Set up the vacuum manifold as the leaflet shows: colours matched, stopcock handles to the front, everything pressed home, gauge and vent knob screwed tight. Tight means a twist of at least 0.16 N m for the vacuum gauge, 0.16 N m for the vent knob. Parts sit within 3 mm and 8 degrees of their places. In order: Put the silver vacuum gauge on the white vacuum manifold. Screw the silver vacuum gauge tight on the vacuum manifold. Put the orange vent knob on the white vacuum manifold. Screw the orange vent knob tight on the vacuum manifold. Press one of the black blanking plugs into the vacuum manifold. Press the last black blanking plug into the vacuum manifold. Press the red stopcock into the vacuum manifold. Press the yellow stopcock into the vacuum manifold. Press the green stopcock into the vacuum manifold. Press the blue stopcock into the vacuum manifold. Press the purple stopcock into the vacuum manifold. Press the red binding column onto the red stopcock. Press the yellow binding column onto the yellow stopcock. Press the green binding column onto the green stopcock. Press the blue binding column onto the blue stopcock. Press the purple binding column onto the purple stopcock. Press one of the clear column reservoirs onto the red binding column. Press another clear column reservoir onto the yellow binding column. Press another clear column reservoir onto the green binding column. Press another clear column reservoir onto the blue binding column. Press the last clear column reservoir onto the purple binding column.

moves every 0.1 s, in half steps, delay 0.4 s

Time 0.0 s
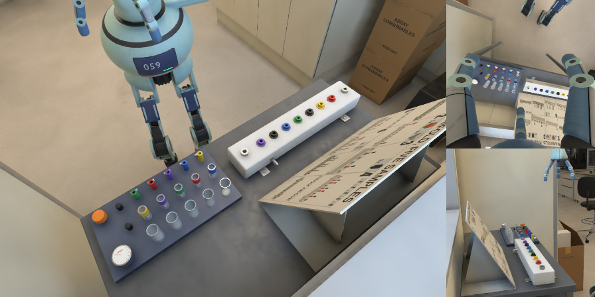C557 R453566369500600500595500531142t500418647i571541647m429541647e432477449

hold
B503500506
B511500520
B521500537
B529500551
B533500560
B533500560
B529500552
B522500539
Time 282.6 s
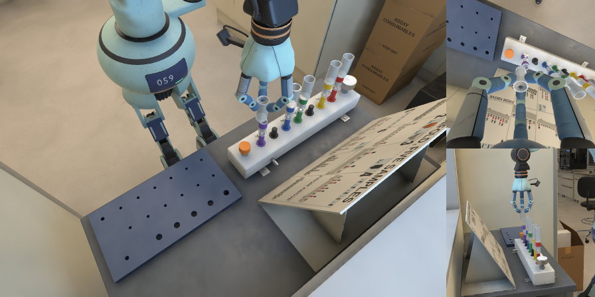C557 R516598343500600500591500541018t500484645i515508646m485509646e468491399

hold
hold
hold
hold
hold
R500504500497500499500
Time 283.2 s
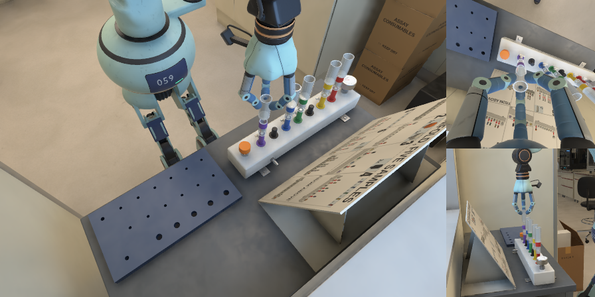C557 R518599344500600500591500541018t500483645i514508645m485508646e468491399

R502506499
R502508499
R500510500
R500514500i480492489
R500518500
R500518500
R500516500
hold
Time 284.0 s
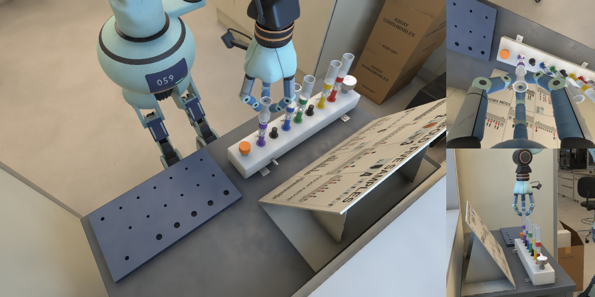C557 R518601344500600499591500541018t500483645i514508645m485508646e469491399

hold
R500508500
R500504500
hold
hold
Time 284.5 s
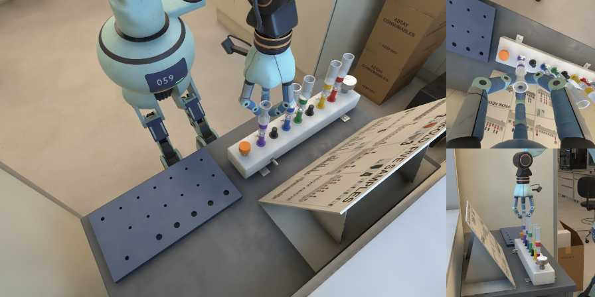C557 R518604344500600499591500541017t500484645i514508645m485508646e470492398

R500504500t500511495i485493493m516491491
R500502500t500504498i495498498m506497497
Rt500499500i501500500m499500500
Rt500497500i502501500m498501500
Rt500495500i504502500m496502500
Rt500493500i506504500m495503500
Rt500494501
Rt500497501i503502501
R500492500
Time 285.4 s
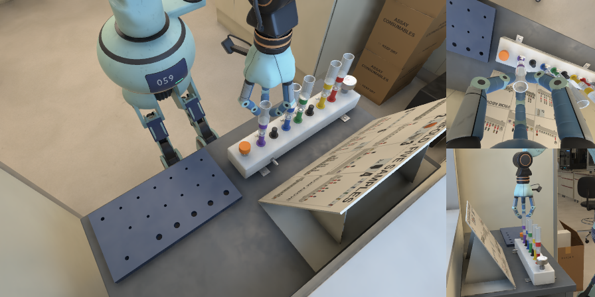C557 R518604344500600499591500541022t500481646i516509646m483509646e470492398

R500478500
R497462504
R491450513
R481446529
R467450547
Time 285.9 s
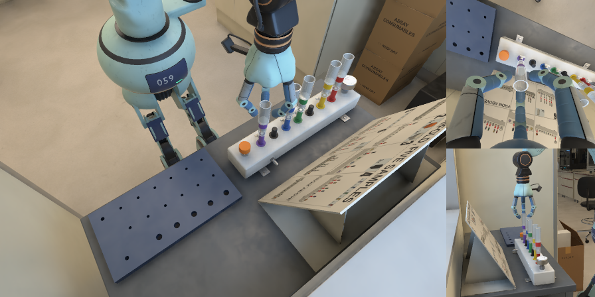C557 R518603344500600499591500541034t500475647i522513647m478512646e469492398

R457460559
R454476565503500501500
R458494560
R466504552
R475510539
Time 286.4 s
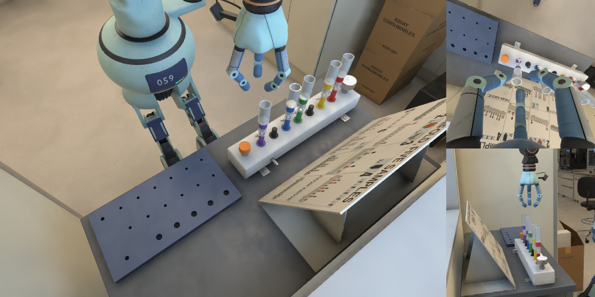C557 R512590352501600499591500541034t500475647i522513647m478512646e462485407

R485514523
R494514510
hold
hold
hold
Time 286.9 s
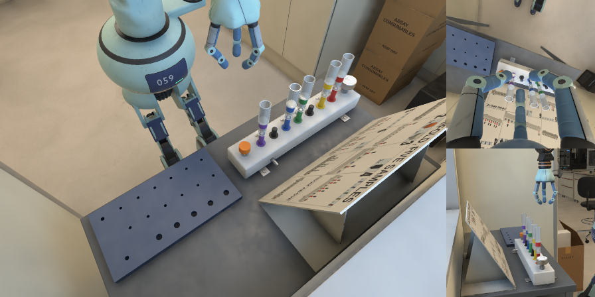C557 R503589366500600499591500541034t500475647i522513647m478512646e452480419

hold
hold
hold
hold
hold
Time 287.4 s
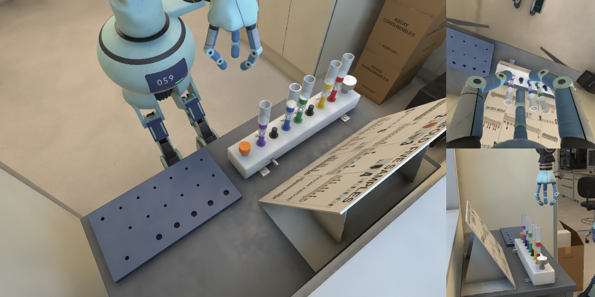C557 R502591367500600500591500541034t500475647i522513647m478512646e452480419

hold
hold
hold
hold
hold
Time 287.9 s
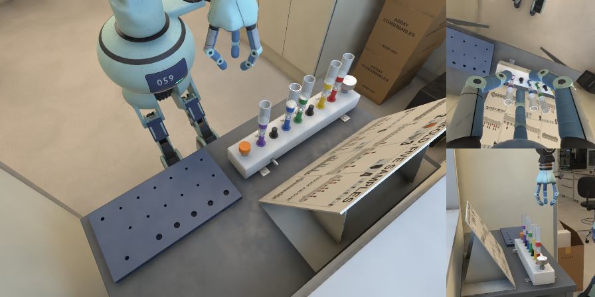C557 R502591367500600500591500541034t500475647i522513647m478512646e452480419

done
